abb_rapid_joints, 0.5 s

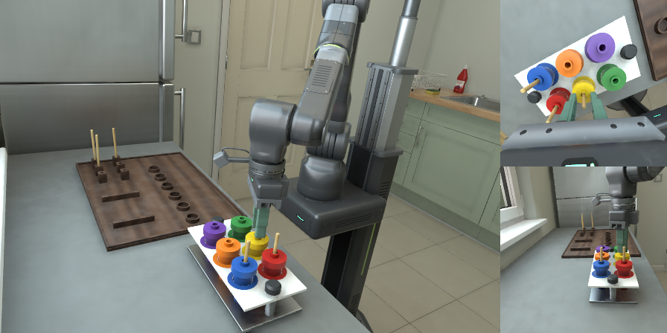R joints -41 33 87 0 59 63, 464 267 120, 0 0 -100, -36 -93 0, 26. Torso joints 455. Base. Camera 836 800 523, -49 -78 -39, -86 50 9
MoveAbsJ [-41.1,33.5,87.4,-0.1,59.2,62.6], vmax, fine, tool0;
g_MoveTo 25.8;
Set_torso [455.0];
Set_base [0.0,0.0,0.0];

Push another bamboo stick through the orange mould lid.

MoveAbsJ [-41.0,31.2,85.8,-0.1,63.1,62.4], vmax, fine, tool0;
Set_base [0.1,-0.1,0.0];
